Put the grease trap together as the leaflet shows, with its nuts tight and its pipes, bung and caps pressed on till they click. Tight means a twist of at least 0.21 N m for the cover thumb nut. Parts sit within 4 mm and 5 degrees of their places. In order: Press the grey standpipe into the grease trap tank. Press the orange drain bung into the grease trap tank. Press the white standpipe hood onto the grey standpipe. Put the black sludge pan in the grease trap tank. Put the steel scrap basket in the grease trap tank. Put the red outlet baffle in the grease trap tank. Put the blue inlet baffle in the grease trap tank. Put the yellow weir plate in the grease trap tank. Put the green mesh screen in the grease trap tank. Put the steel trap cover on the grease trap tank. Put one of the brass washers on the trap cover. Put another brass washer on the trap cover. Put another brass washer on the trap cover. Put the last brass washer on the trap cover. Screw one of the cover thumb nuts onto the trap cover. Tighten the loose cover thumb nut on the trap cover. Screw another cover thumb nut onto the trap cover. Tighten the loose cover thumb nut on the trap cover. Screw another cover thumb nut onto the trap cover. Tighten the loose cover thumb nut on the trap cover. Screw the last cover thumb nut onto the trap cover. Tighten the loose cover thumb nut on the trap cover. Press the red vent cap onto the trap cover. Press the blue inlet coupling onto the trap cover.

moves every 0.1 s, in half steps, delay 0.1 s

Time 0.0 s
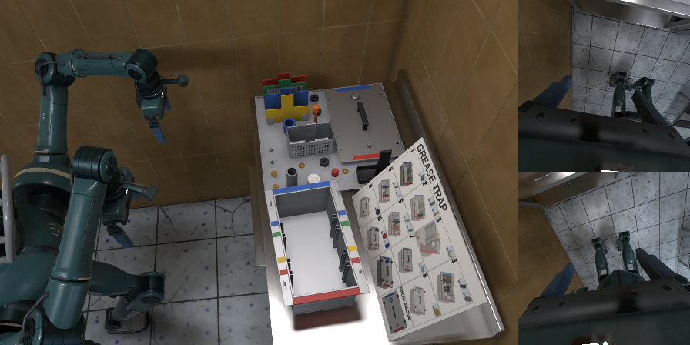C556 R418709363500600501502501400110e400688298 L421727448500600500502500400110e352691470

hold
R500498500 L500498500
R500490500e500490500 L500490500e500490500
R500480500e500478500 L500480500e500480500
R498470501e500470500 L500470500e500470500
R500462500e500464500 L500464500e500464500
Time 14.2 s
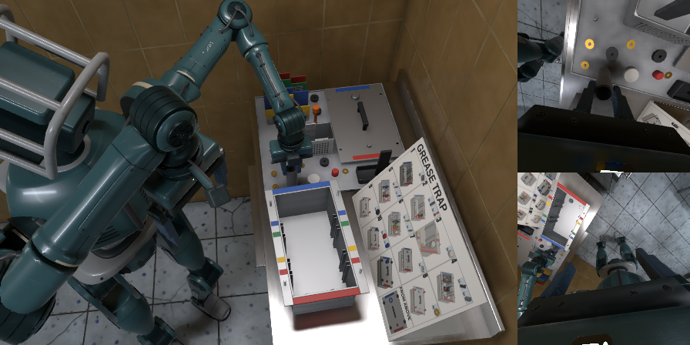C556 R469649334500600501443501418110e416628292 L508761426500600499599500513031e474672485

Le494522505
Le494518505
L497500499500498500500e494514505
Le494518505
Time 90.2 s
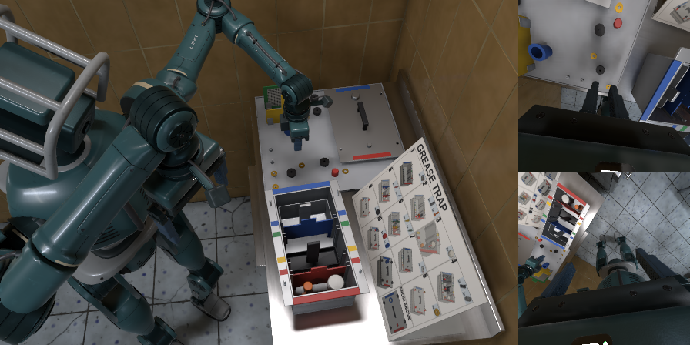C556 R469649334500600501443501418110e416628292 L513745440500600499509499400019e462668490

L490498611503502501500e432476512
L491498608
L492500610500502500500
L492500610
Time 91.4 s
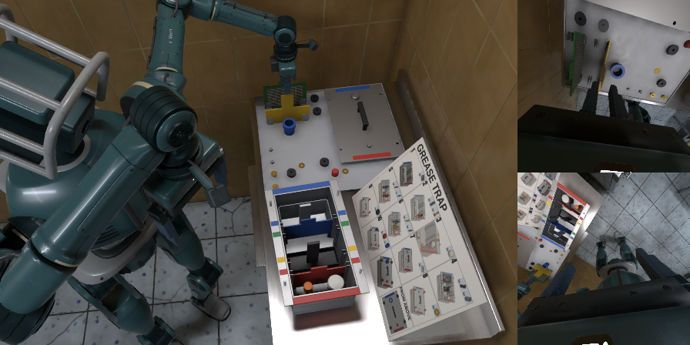C556 R469649334500600501443501418110e416628292 L508745494500600500507500400019e438661493

hold
hold
L500514500500502500500
L501530502
L504546503
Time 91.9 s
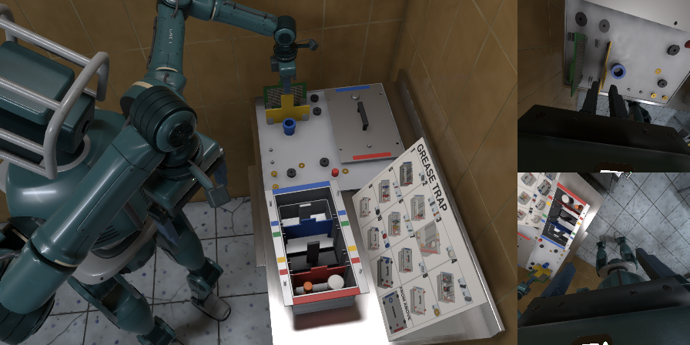C556 R469649334500600501443501418110e416628292 L508746494500600500506500400019e438661493

L501554502501500502500e520522503
L500544500
L500526500500500500500
L500514500
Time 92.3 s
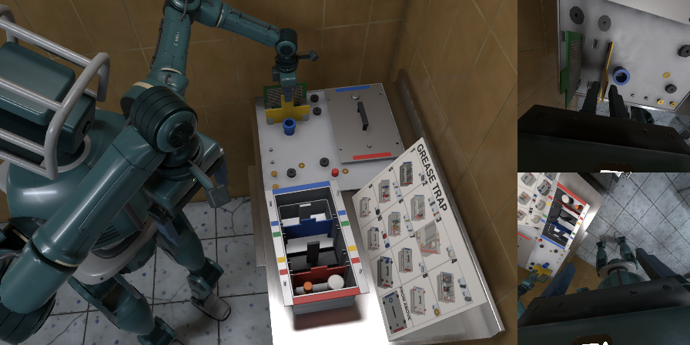C556 R469649334500600501443501418110e416628292 L509756494499600501506501400019e442665494

L500508500
hold
hold
L500500500500500500481
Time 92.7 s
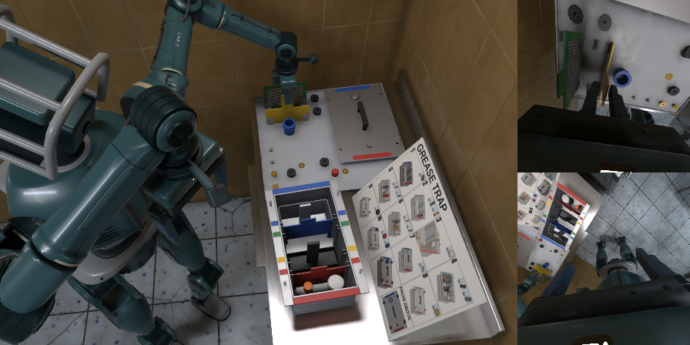C556 R469649334500600501443501418110e416628292 L509758494499600500506500400019e443666494

hold
hold
hold
L500498500
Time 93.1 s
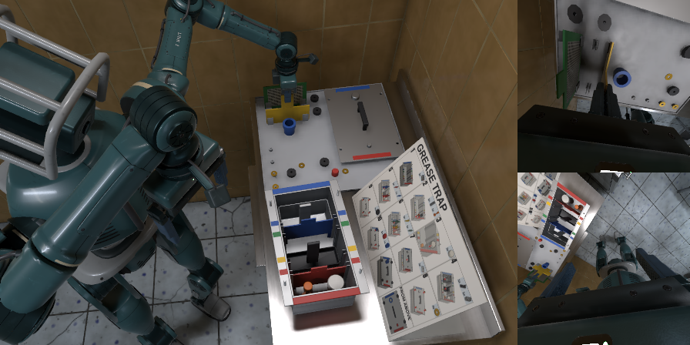C556 R469649334500600501443501418110e416628292 L509758494499600500506500400003e443666494

L499484503
L500466500
L498438496
L500418487
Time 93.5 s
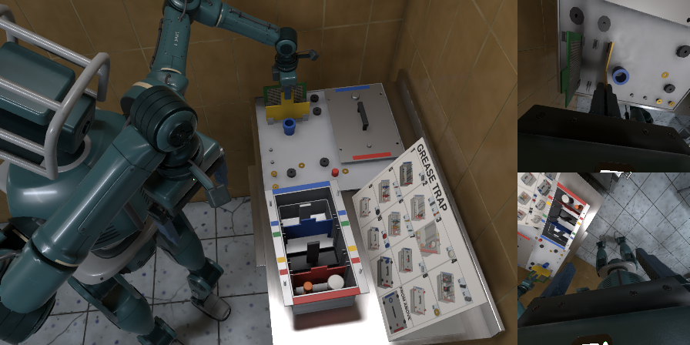C556 R469649334500600501443501418110e416628292 L509755494499600500506500400002e442665494

L504424455
L507442422
L509460403500498500500e510492497
L509468396e520500499
